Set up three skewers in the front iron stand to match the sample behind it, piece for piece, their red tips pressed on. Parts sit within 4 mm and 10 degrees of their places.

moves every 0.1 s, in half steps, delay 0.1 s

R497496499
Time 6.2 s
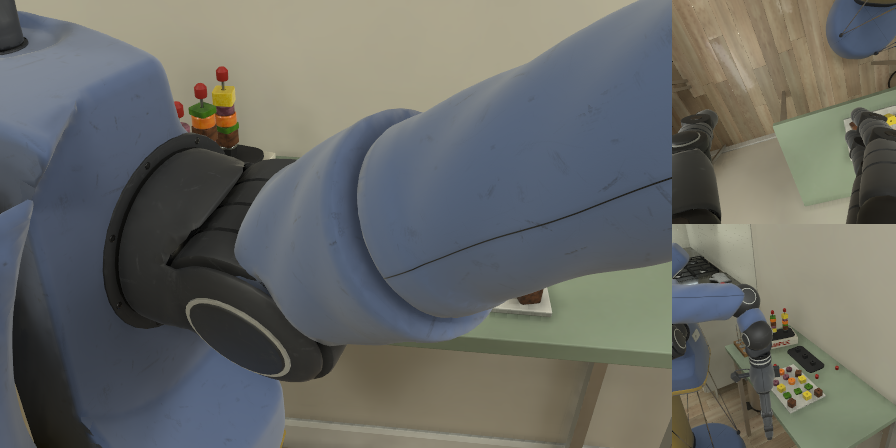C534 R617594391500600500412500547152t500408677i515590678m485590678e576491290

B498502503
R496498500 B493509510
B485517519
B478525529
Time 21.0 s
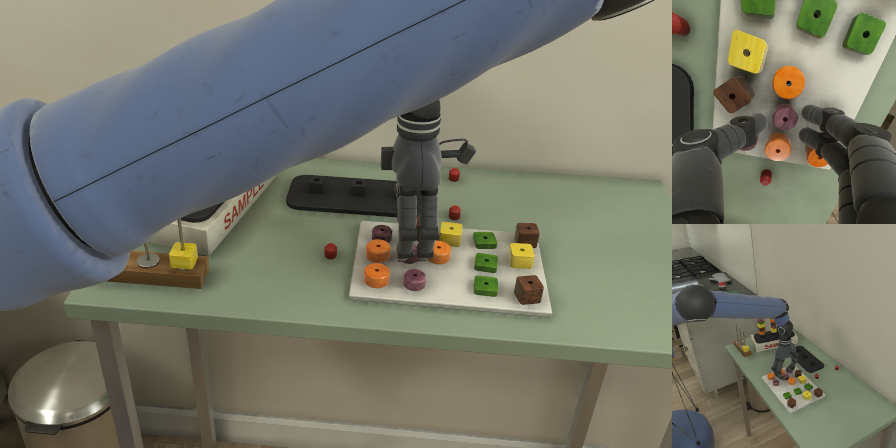C534 R531660474500600497507497400036t500470676i515529678m485529678e545526378

R497514499t500501501i500498501m500498501
Rt500503500i500497500m500498500
Rt500508499i500494499m500494499
R498502496500500500500t500499501i500501500m500501500
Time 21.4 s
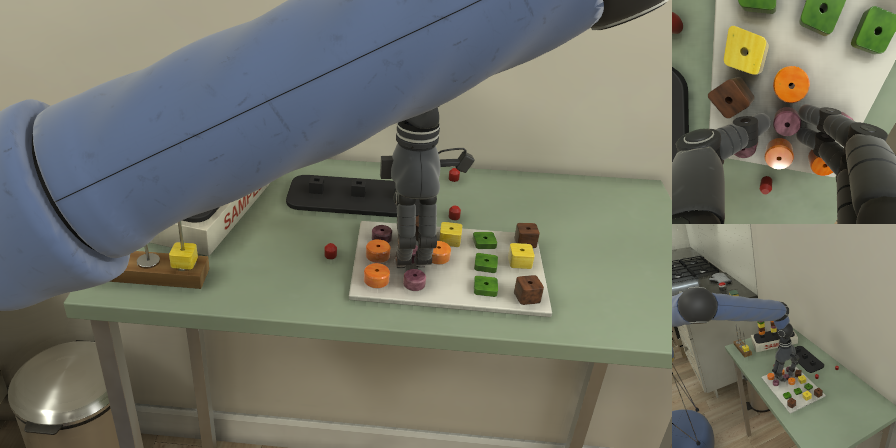C534 R531661474501600498507498400029t500474675i515525678m485526678e545527378

hold
Rt500494502m500503501
Rt500501502i500496501m500496501
Rt500502501i500496500
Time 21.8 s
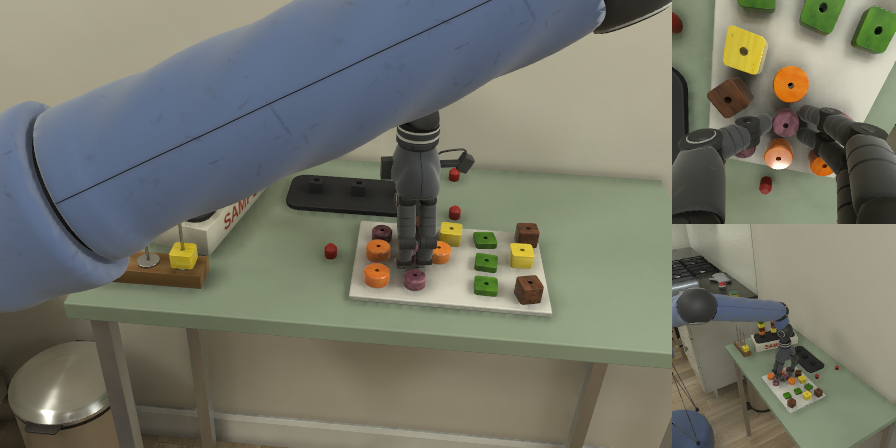C534 R531661474500600498507498400029t500475676i515526678m485526678e545527378

R498488496t500503501i500495500m500495500
R497462495t500504501i500495500m500494500
R488426497t500499500i500495500m500498500
R471396496t500503499i500499499m500498499
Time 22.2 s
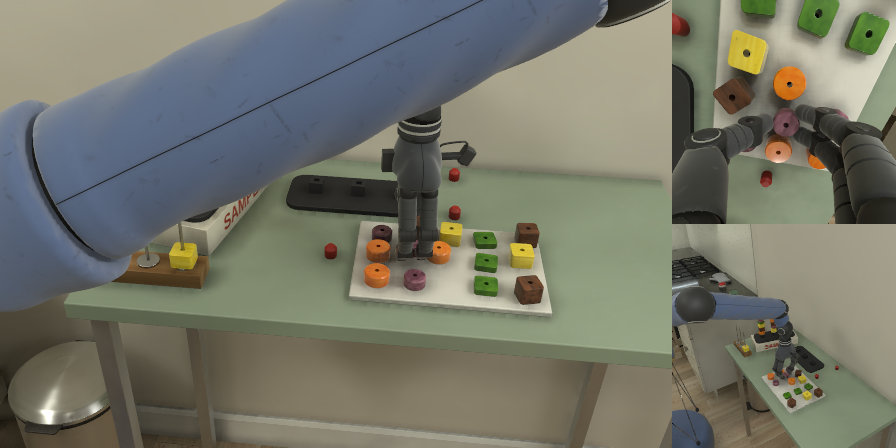C534 R530654474500600498507498400023t500476678i515521679m485522679e544523376

R450388493500502500500t500507497i500497498m500495498
R429396490498504501500t500511496i500495498m500493497
R413414489498506501500t500511496i500494498
R397430489498506501500i500493498m500492498
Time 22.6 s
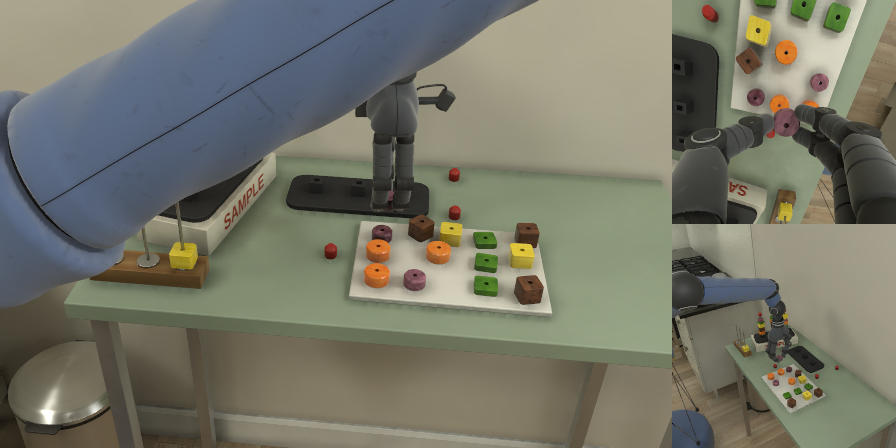C534 R516632472501600499504499400021t500478676i515521678m485521678e539512372

R387446485498508501500t500509497
R380458486498508501500
R378468485499508503500m500492497e482480527
R375478484499508503500
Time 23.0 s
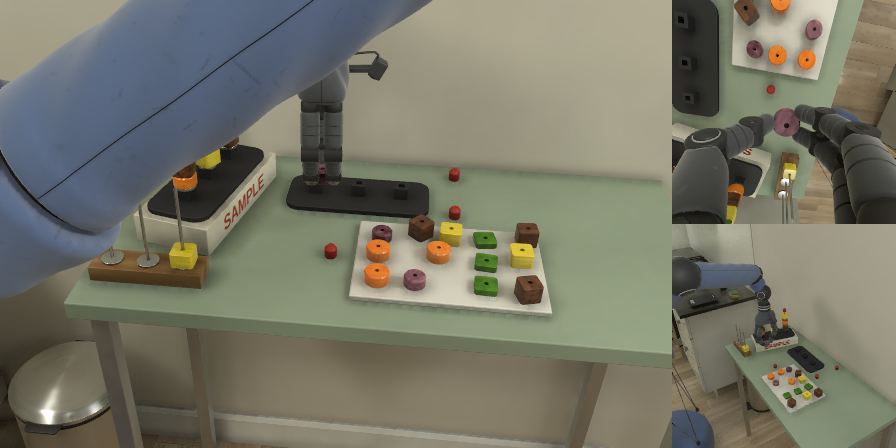C534 R491623469502600498498498400020t500478676i515521678m485521678e533503376

R374484483499508503500
R374488483499508503500
R375492484499506503500
R375496484500506504500
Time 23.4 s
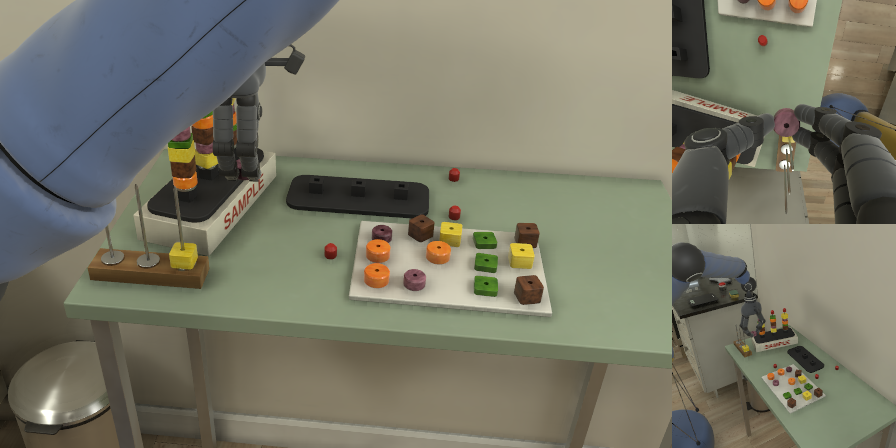C534 R464621466502600498492498400020t500478676i515521678m485521678e524495385

R391502486500506504500
R421508489
R455508493
R480504496
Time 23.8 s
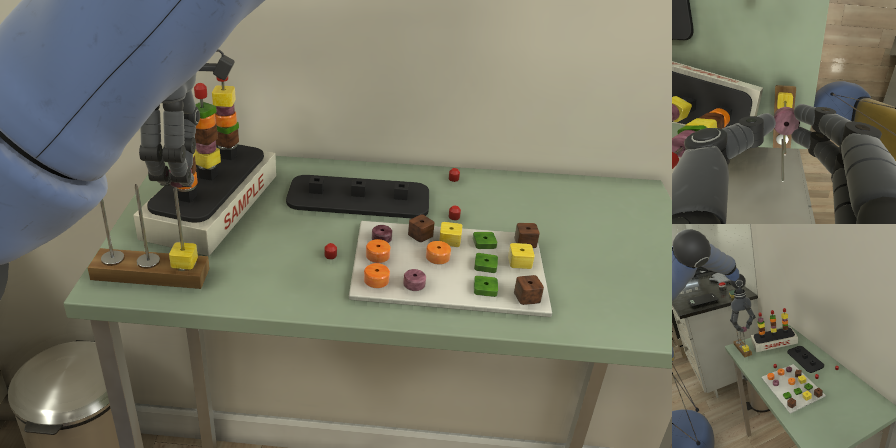C534 R447622464501600498489498401020t500478676i515521678m485521678e516490394

R494500496
R496498497499500503500
hold
hold
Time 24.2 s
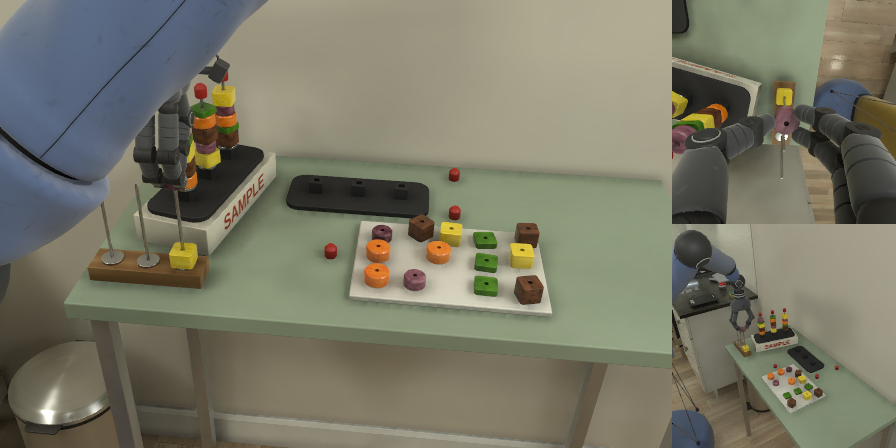C534 R446622464500600497489497401020t500478676i515521678m485521678e517491394

hold
R496504497e511514504
R498512496
R499522498
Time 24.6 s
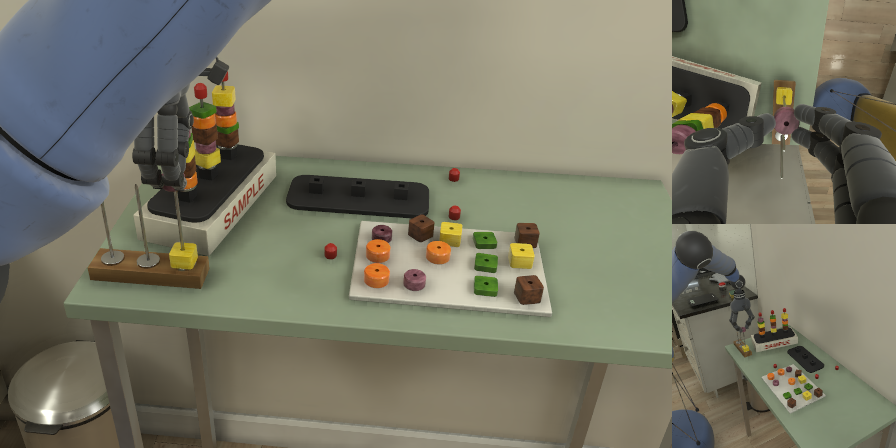C534 R446624464500600497489497401020t500478676i515521678m485521678e517492395

R497532499
R496554497
R498574496
R499580498
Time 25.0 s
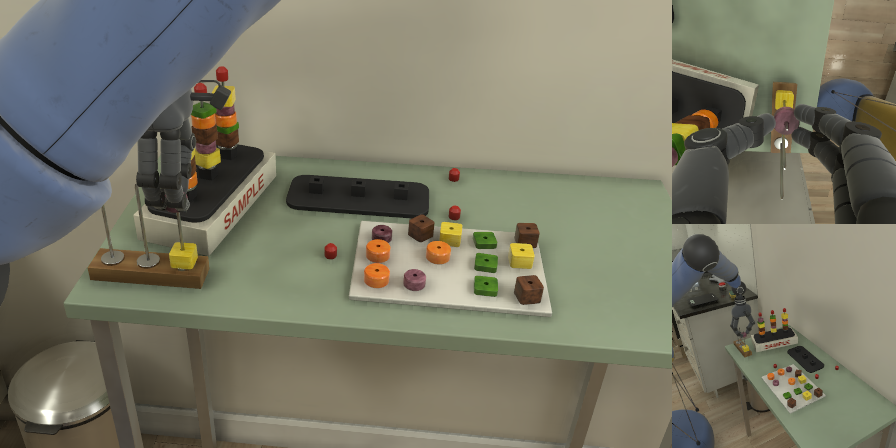C534 R446636464500600497490497401020t500478676i515521678m485521678e518496403

R497574499
R497554499
R498532496
R498512496
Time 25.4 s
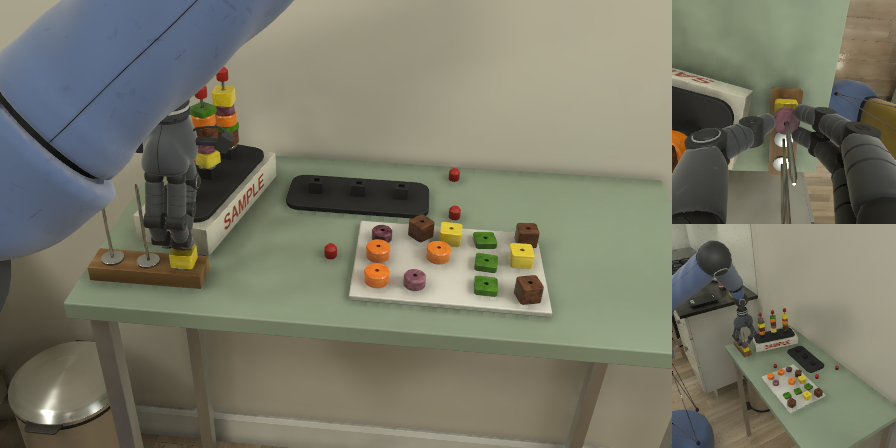C534 R446649464500600497490497401020t500478676i515521678m485521678e518502411

hold
hold
Rt500505499i500496499m500497499
Rt500501500i500499500m500499500
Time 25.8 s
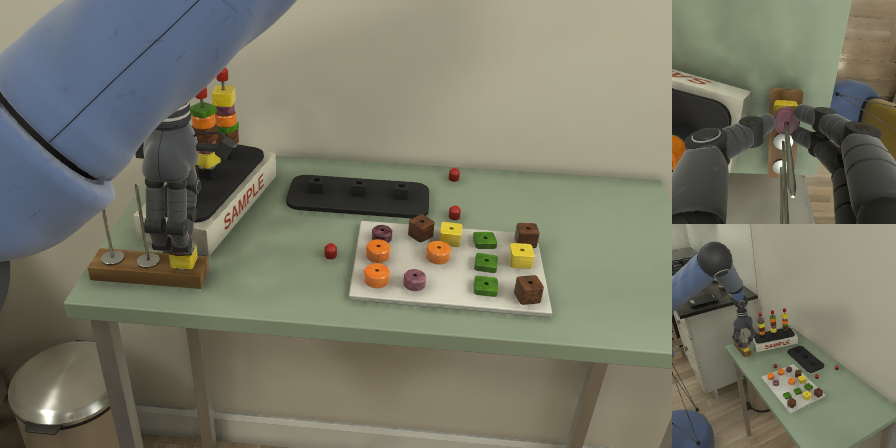C534 R446650464500600497490497401020t500478676i515521678m485521678e518502411

Rt500499500i500502500m500501500
Rt500497500i500503500m500503500
Rt500496500i500504500m500504500
Rt500494500i500506500m500506500
Rm500505500
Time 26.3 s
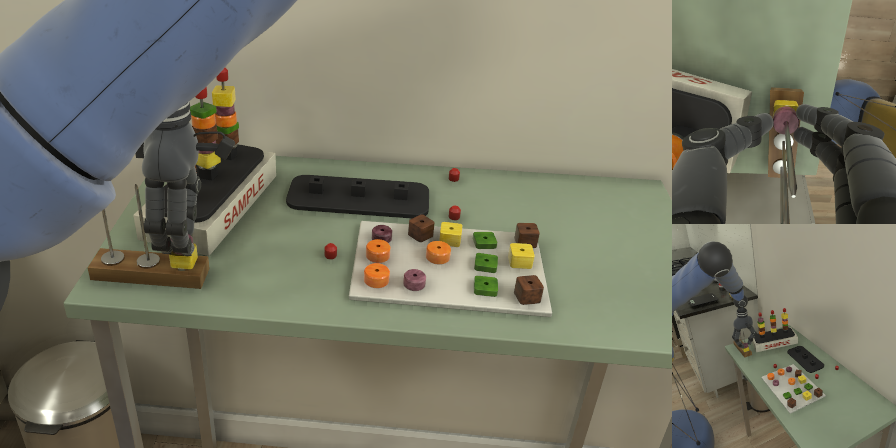C534 R446650464500600497490497401028t500474677i515525678m485524678e518502411

Ri500503500
hold
Rt500499500
R505490497
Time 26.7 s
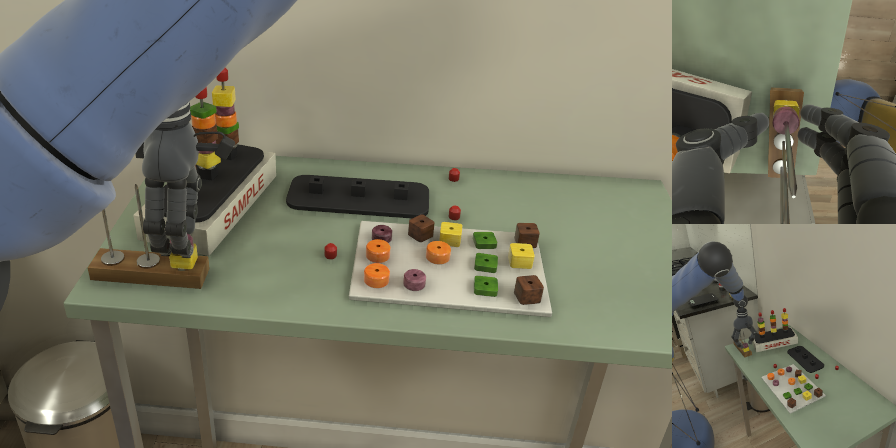C534 R446650464500600497490497401036t500470677i515529678m485529678e518502411

R518472496e525506468
R547468491
R585482488502496499500
R611496487500494500500
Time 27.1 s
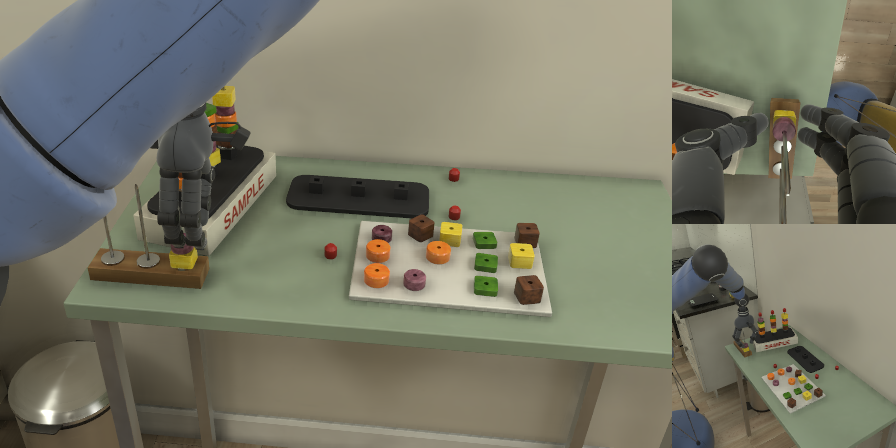C534 R457645463499600498491498400037t500470677i515529678m485529678e527505398

R619498485499494498500
R619498485501494497500
R617498484500492496500
R617498484498492496500
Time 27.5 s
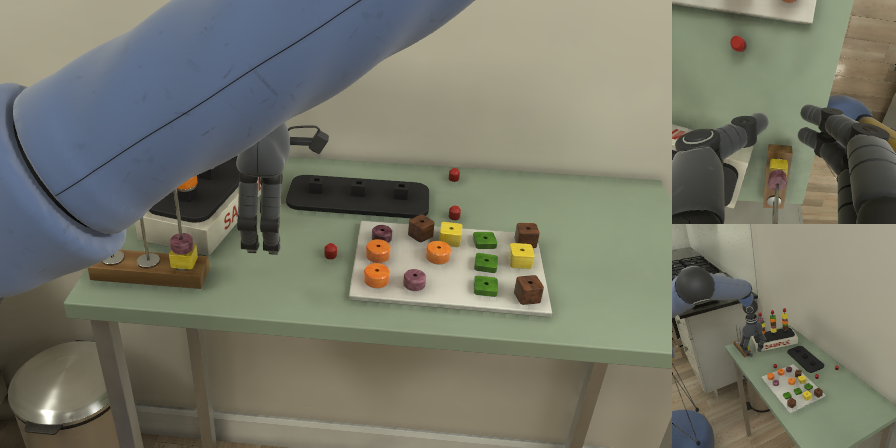C534 R484646460499600498496498400037t500470677i515529678m485529678e540516378

R619496485498492496500
R619498485500492496500e515512435
R618498483500490496500e498484445
R618494483500490496500e497486453
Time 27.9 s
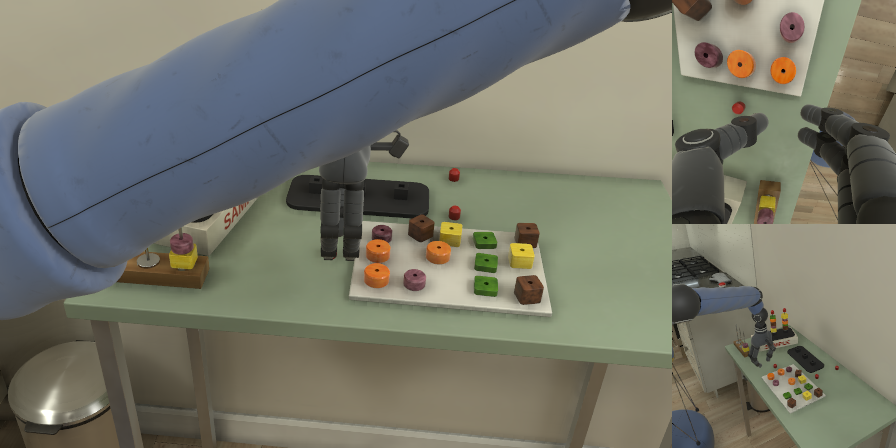C534 R510646457499600498503498400037t500470677i515529678m485529678e544520363

R619494485500492496500e503498459
R621498484500492496500e502502468
R621498484498492496500e500496476
R621496484498492496500e498494486
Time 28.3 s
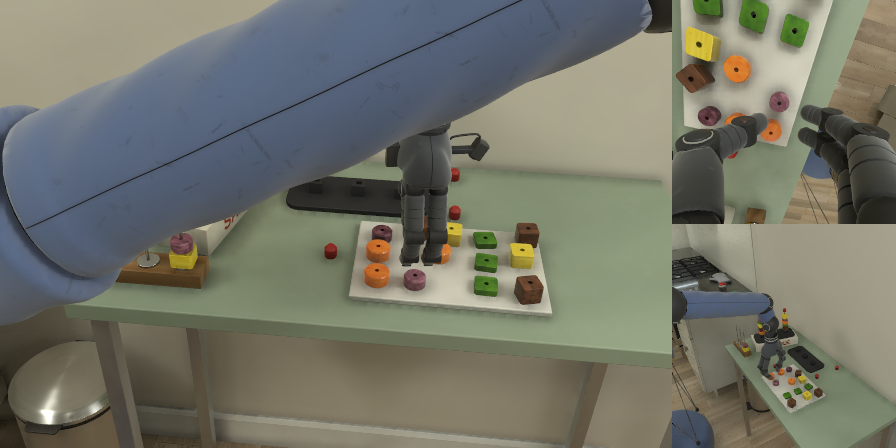C534 R537646454499600498509498400037t500470677i515529678m485529678e545519354

R621494484500494496500e497494490
R620496482501494497500
R617498484501494497500
R596510487500496496500
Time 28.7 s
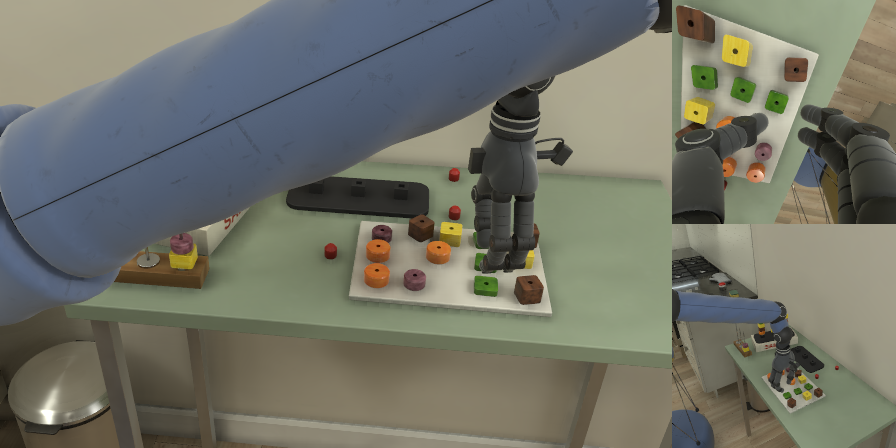C534 R563646451499600498514498401037t500470677i515529678m485529678e544518352

R560528491500496496500
R526528494
R507510497
hold
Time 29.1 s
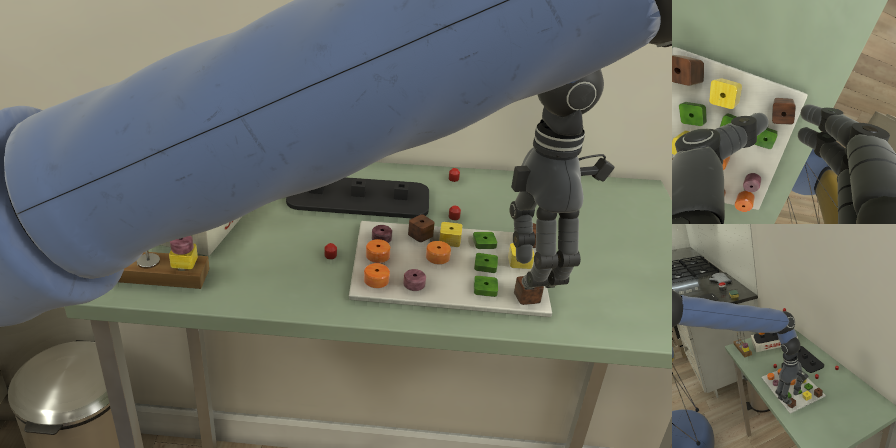C534 R572651450500600497516497401037t500470677i515529678m485529678e545521354

R496496497
hold
R499508498
R497526499
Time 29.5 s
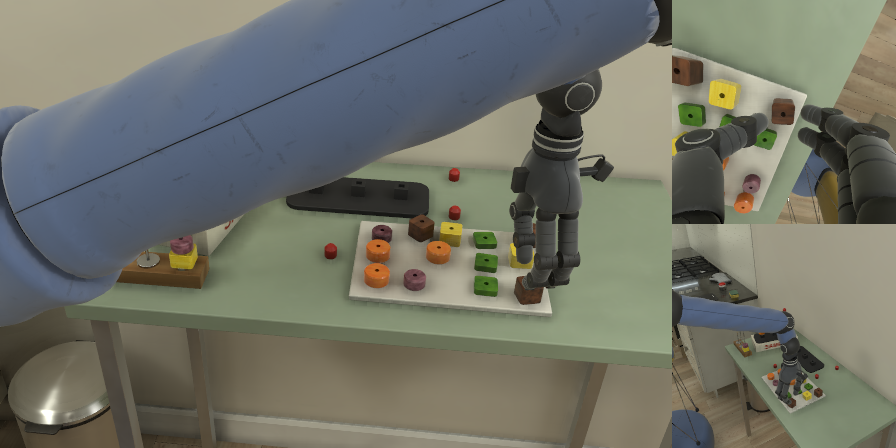C534 R572652450501600498516497401037t500470677i515529678m485529678e546521354

R497538499
R497534499
R497520499
R496506497
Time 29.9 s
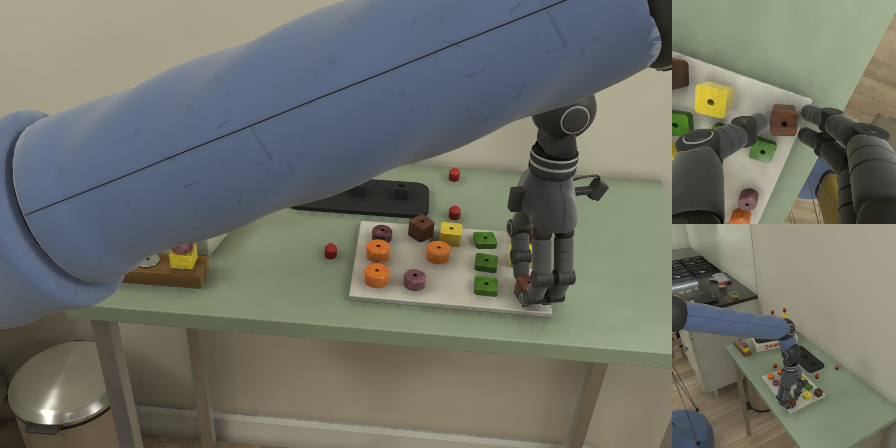C534 R572660450501600497516497401037t500470677i515529678m485529678e547526355

hold
hold
hold
Rt500505500i500495500m500495500
hold
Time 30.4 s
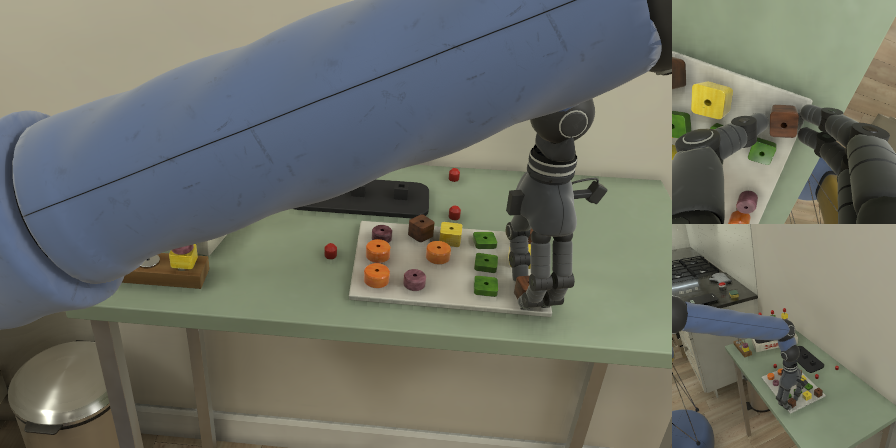C534 R572660450501600498516497401036t500470677i515529678m485529678e548526355

Rt500505500i500495500m500495500
Rt500501500i500499500m500499500
R497482499t500506498i500496499m500496499
R497456499t500511496i500492497m500492497
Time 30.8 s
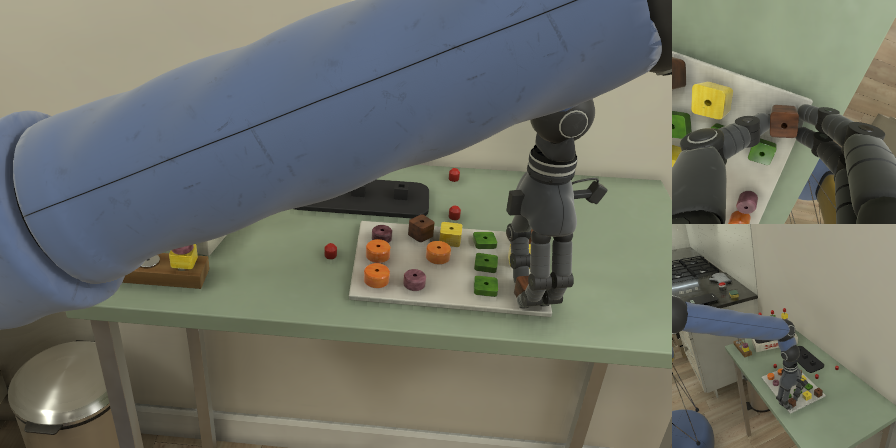C534 R572660450501600497516497401030t500473677i515525678m485525678e547525355

R487424500t500515494i500489496m500488496
R470398501t500514495
R448394503500502500500i500489497
R426404507498504501500
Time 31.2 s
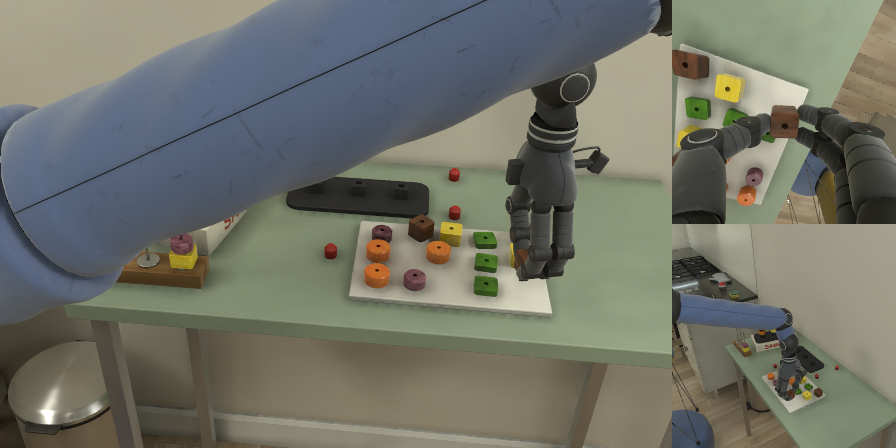C534 R567642450501600498515498401027t500475676i515524678m485524678e542514351

R409422508498506501500
R394436511499506503500
R387448510499506503500
R384460511499508503500
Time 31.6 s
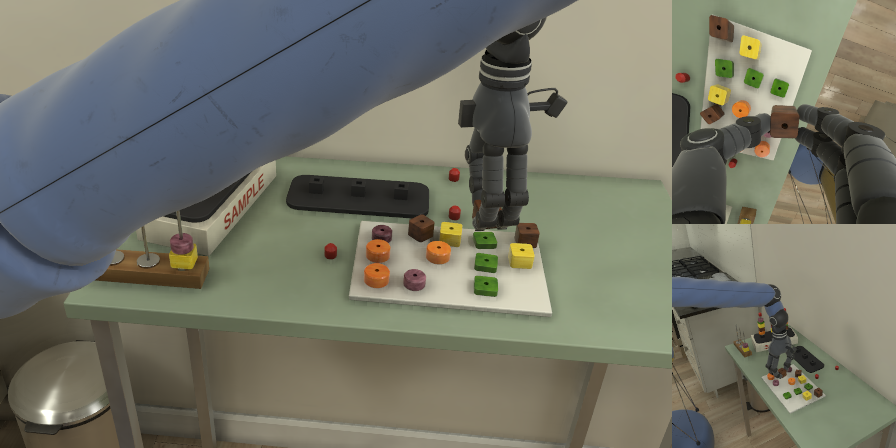C534 R547626453501600498511498401027t500475676i515524678m485524678e537506349

R379470511499508503500
R377476512499508503500
R377482512499508503500
R375486511499510503500
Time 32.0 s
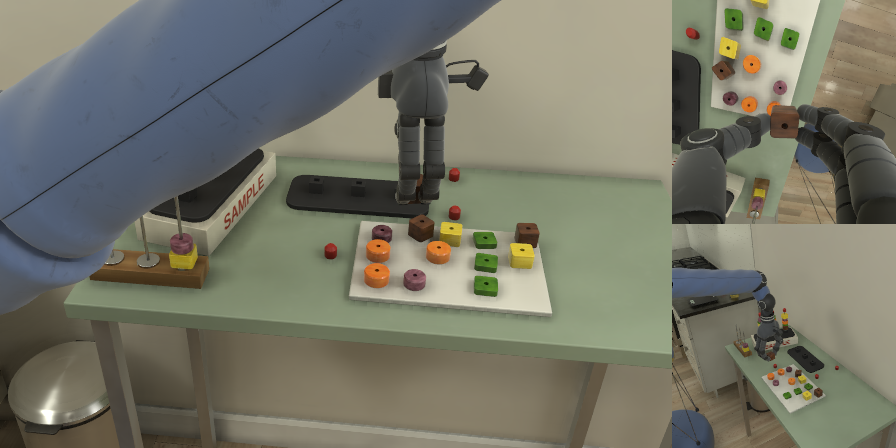C534 R521620455502600497505497400027t500475676i515524678m485524678e535503354

R375490511499510503500
R375492513502508504500
R375494511502508504500
R375496511500508504500
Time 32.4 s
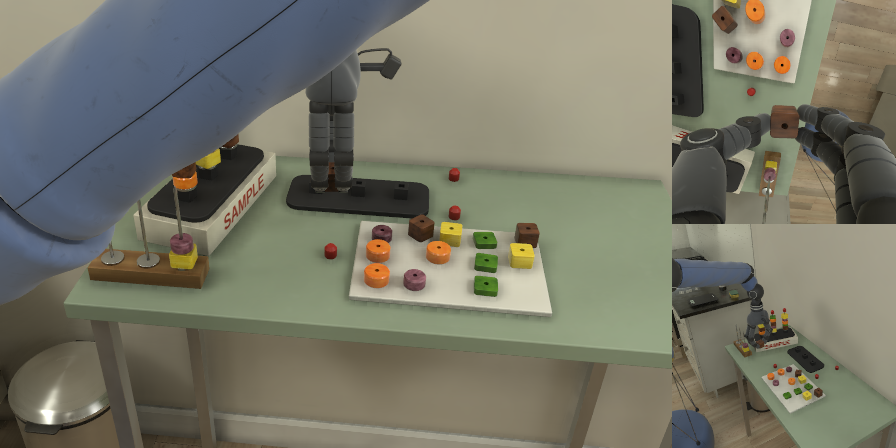C534 R494619459502600498498498400027t500475676i515524678m485524678e531498365

R375498511500508504500
R375498511500508504500
R376498510501508502500
R377498512501506502500
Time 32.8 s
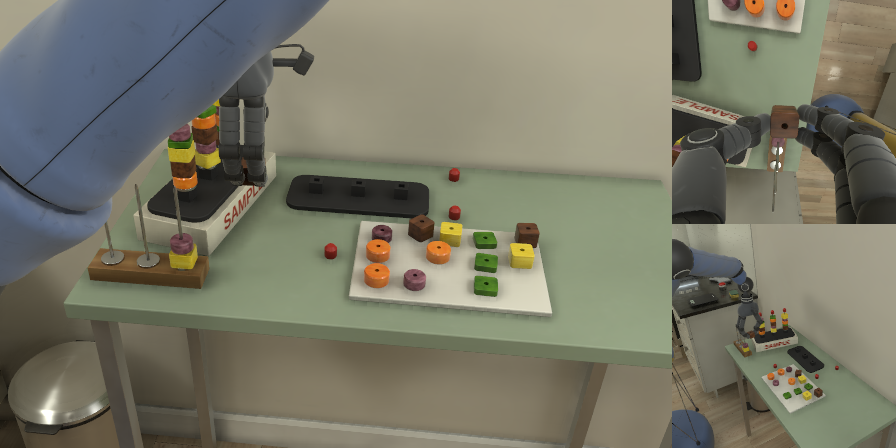C534 R467619461501600497492497400027t500475676i515524678m485524678e521490380

R394502511500504504500
R423508506500504504500e489506547
R456510501e510524531
R482506500
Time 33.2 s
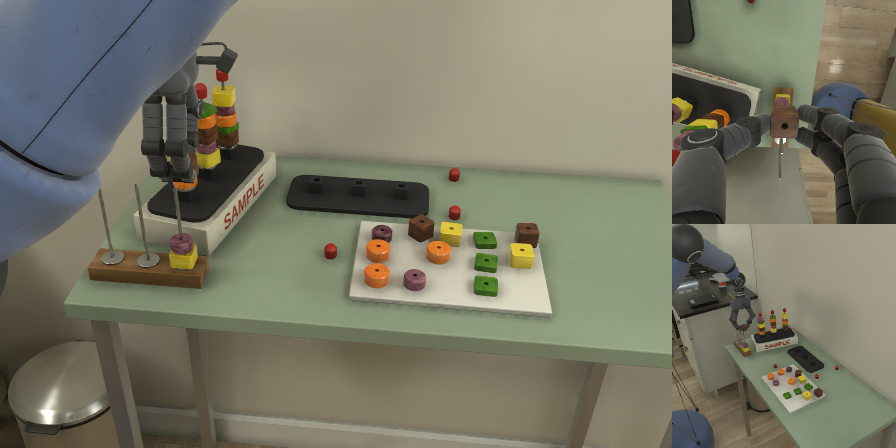C534 R447620464502600497489498401027t500475676i515524678m485524678e514487392

hold
hold
R495496498501500502500
hold
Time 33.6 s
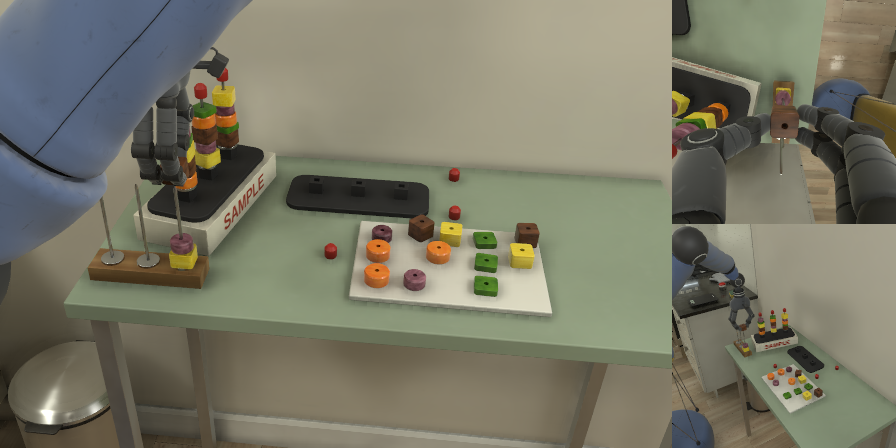C534 R446620464500600498489498401027t500475676i515524678m485524678e515488392

R498500496
R498506496
R496510497
R496514497
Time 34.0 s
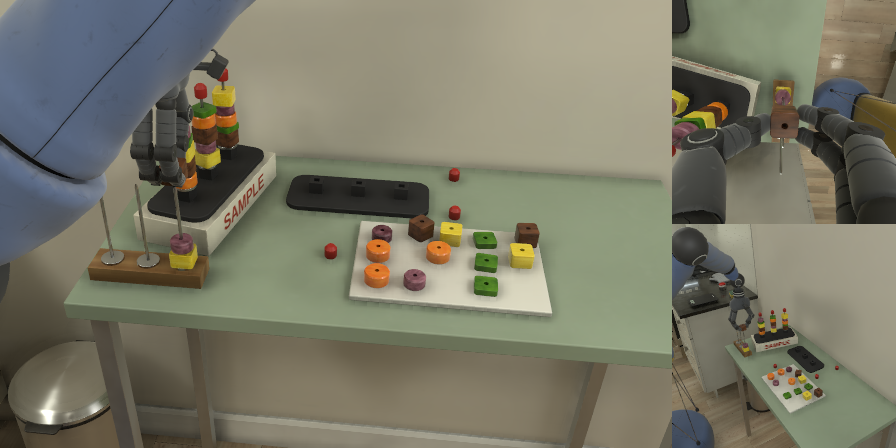C534 R446622464500600498489498401027t500475676i515524678m485524678e515489393

R496524497
R496540497
R497560499
R499580498
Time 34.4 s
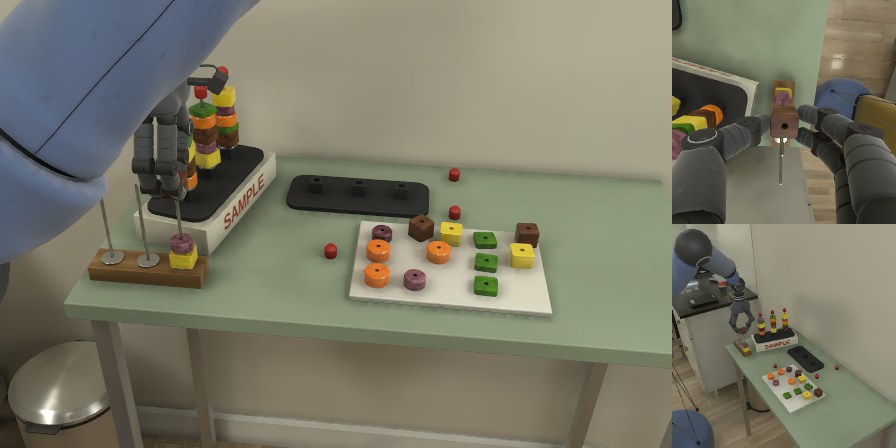C534 R446629463500600497489497401027t500475676i515524678m485524678e516492399

R499578498
R498554496
R496528497
hold
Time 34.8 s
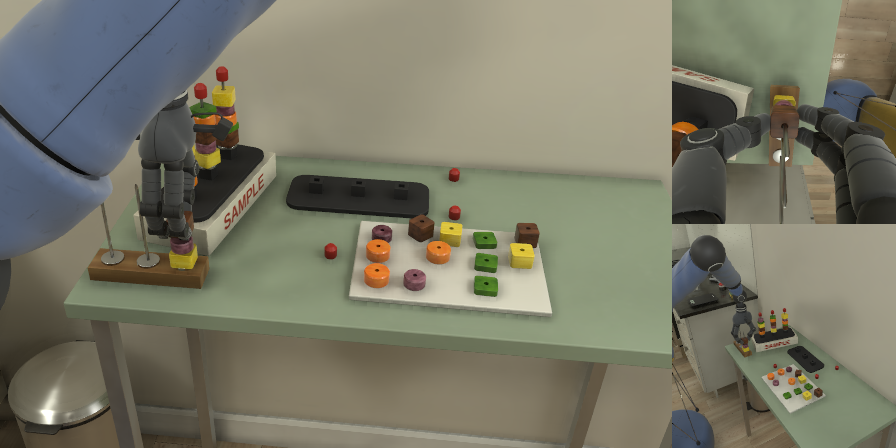C534 R446644464500600497489497401027t500475676i515524678m485524678e516498407

hold
hold
hold
R499498498t500507498i500494498m500494498
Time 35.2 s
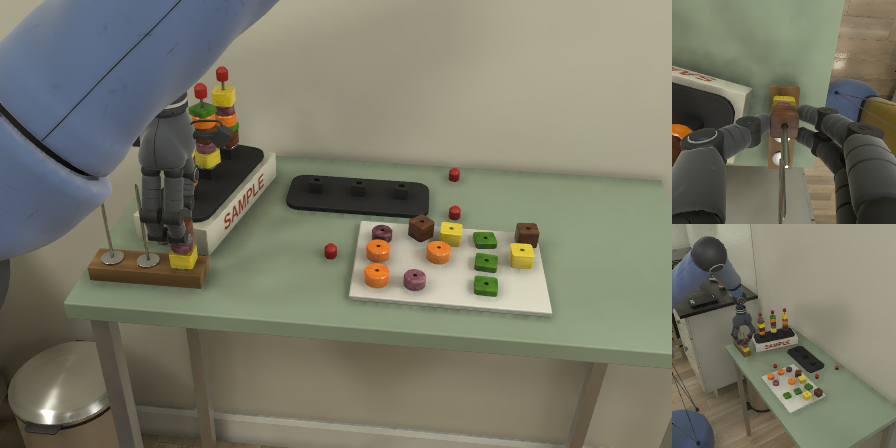C534 R446645464500600498489498401027t500475676i515524678m485524678e516498407

Rt500501500i500499500m500499500
Rt500499500i500502500m500502500
Rt500498500i500503500m500503500
Rt500497500i500504500m500504500
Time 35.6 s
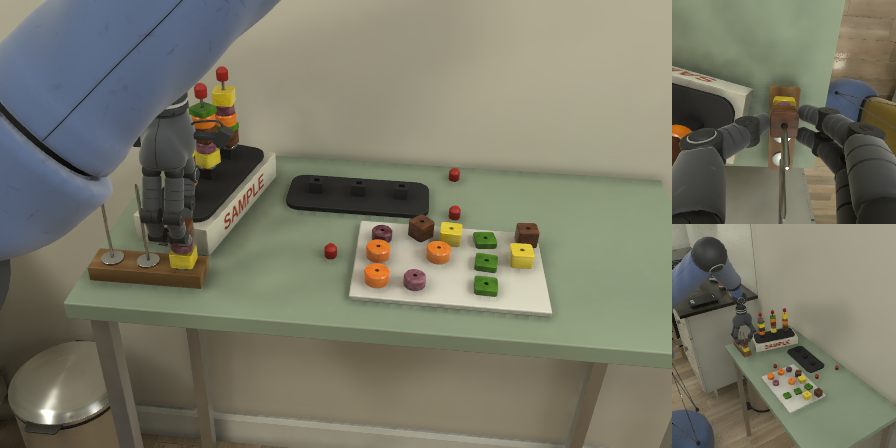C534 R446645464500600498489498401031t500473676i515526678m485526678e516498407

Rt500497500
hold
Rt500498500i500501500m500501500
R499484498i500501500m500501500
R502462499
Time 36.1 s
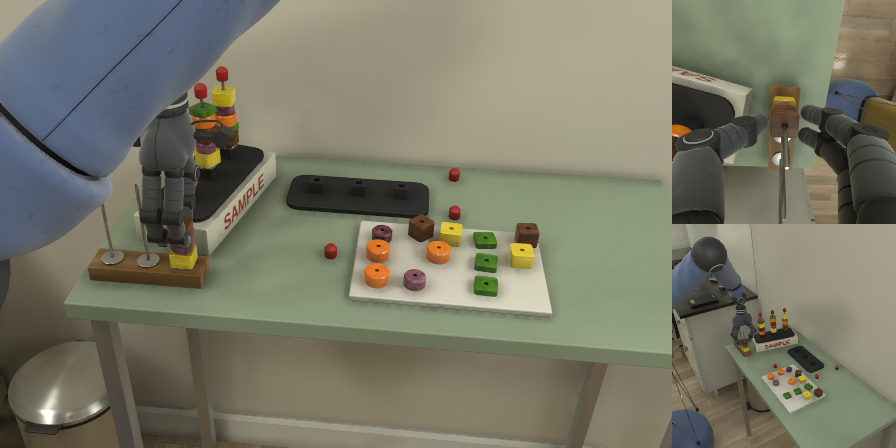C534 R446645464500600498489498401037t500469677i515529678m485529678e516497406

R528456502500508500500t500499500
R568470507500518500500e547522444
R602486513500528500500e559538438
R612496515499534498500e555542443
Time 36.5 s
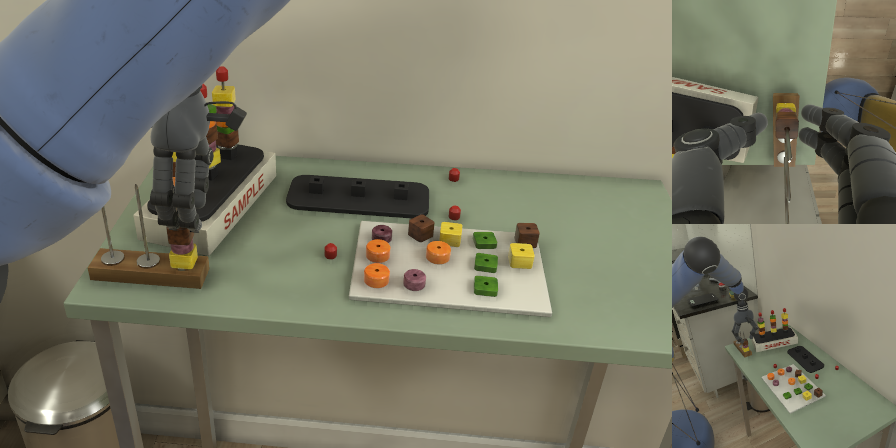C534 R456638465499600498480498402039t500468677i515530678m485530678e525500394

R612498515499536498500e548542448
R610496516499540498500
R612496515501542497500
R613500515500542496500
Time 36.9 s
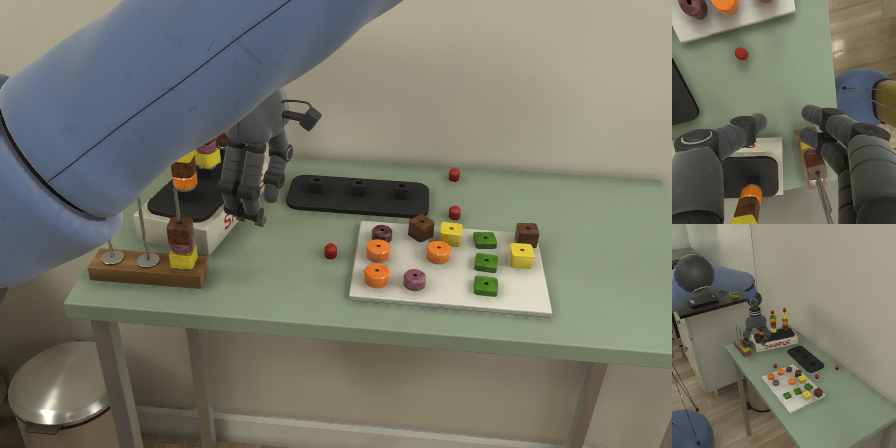C534 R482638469497600498453497412039t500468677i515530678m485530678e535509381

R612504515498542496500
R610510516498540496500
R605524516500538496500
R595544512501534497500
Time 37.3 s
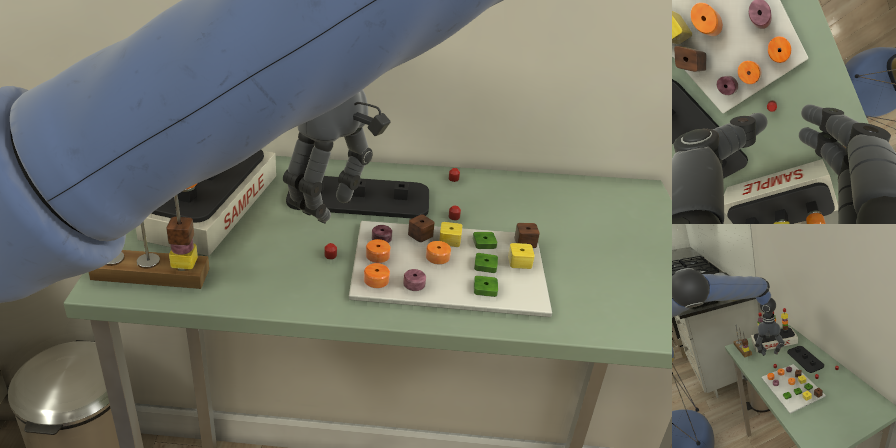C534 R506640473497600498428496430039t500468677i515530678m485530678e541517376

R569556509501526497500
R535556503500516496500
R509538500500508496500
R499514498501504497500
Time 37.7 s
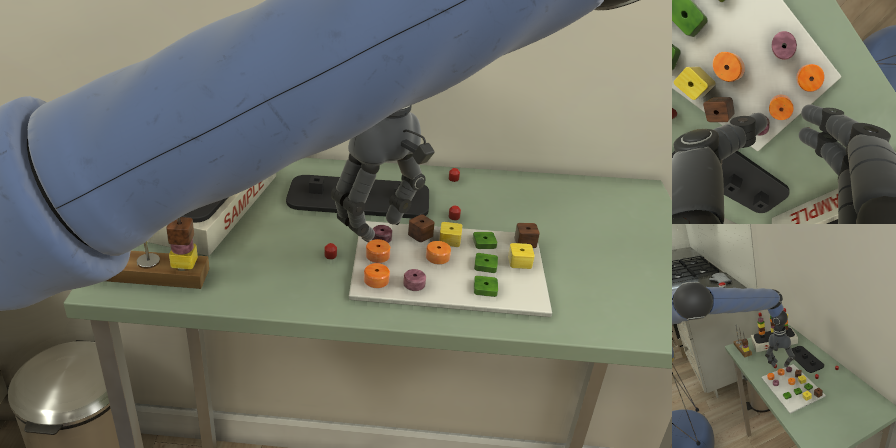C534 R519652474497600498418496444039t500468677i515530678m485530678e544524377

hold
hold
hold
R500518500
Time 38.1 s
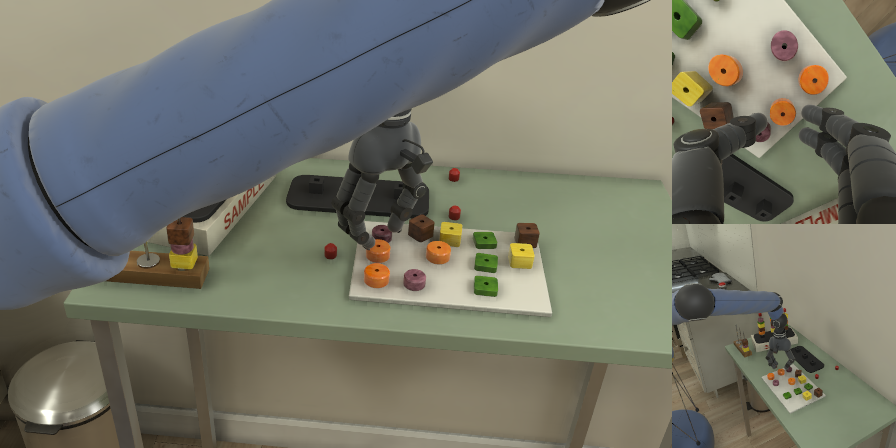C534 R519653474497600498417497444039t500468677i515530678m485530678e544524377

R501538502
R501540502
R500528500502500499500
R498512496
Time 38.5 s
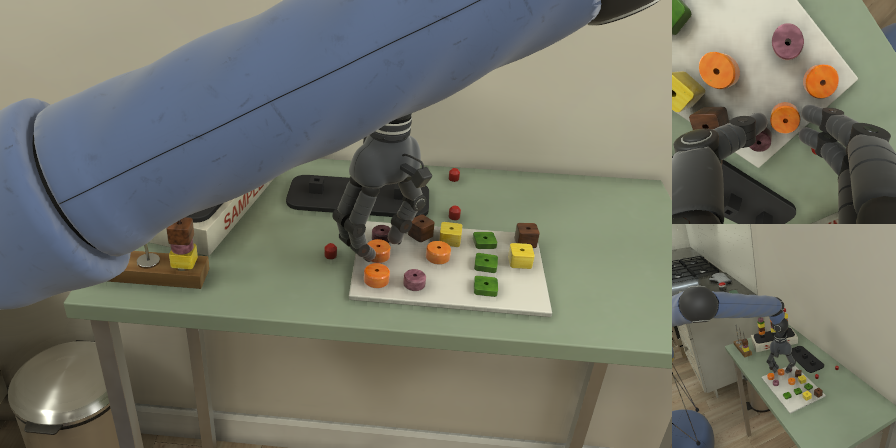C534 R520660475498600498417497444039t500468677i515530678m485530678e545528380

R496500497
R496500497
hold
Rt500504500i500496500m500496500
Ri500495500m500495500
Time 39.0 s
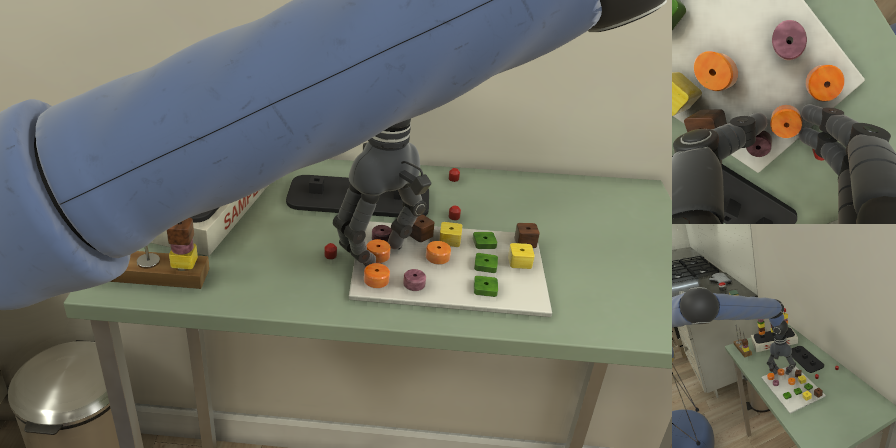C534 R520661475498600499417498444039t500468676i515530678m485530678e545528380

Rt500505500i500495500m500495500
Rt500505500i500495500m500495500
Ri500495500m500495500
Rt500499500i500499500m500495500
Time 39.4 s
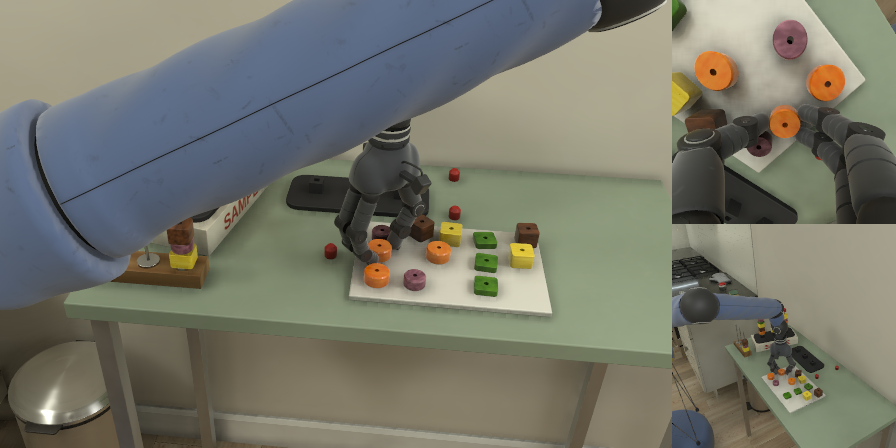C534 R520661475499600499417498444030t500472677i515524678m485524678e545528380

Rt500504499i500497499m500497499
Rt500509497i500494498m500495498
R496496497t500513496i500491497m500493497
R496470497i500492497
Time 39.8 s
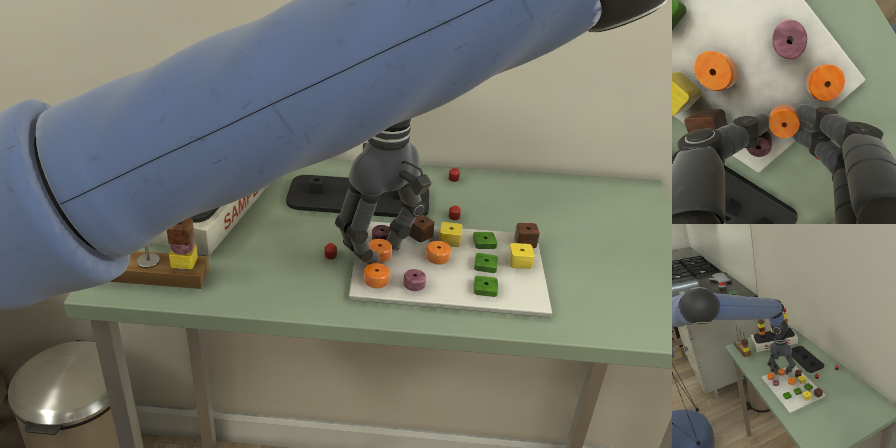C534 R520661475498600499417498444027t500473676i515523678m485522678e545528380

R495438498i500491497m500493498
R480404496500498500500
R463386493500492500500
R439388489498482501500
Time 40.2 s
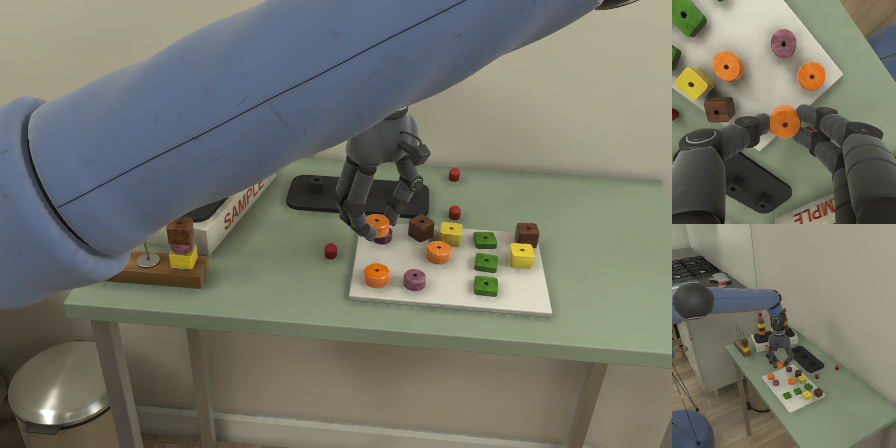C534 R516643474498600500418498442026t500474676i515523678m485522678e542519374

R418404486498470501500
R400424486497460499500
R388438483498456501500
R378454481498454501500
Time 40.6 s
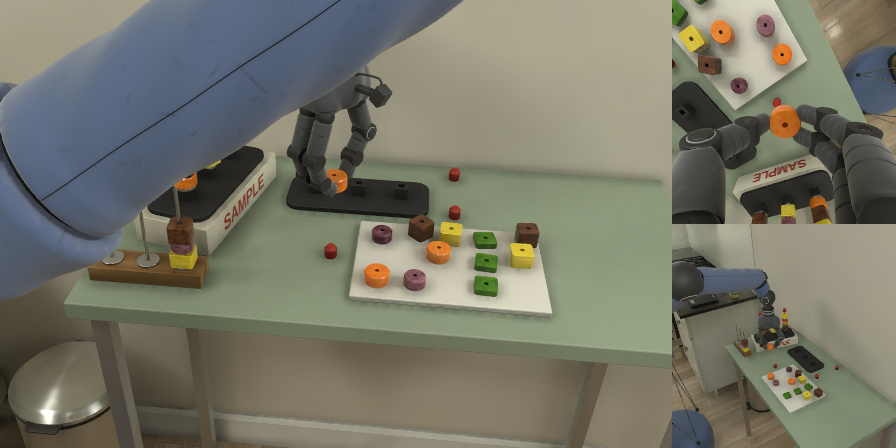C534 R495626471499600499437498422026t500474676i515523678m485522678e534505375

R375466480498452501500e469464528
R372478479499452503500e467470533
R372486479499454503500e463466538
R371492480499458503500
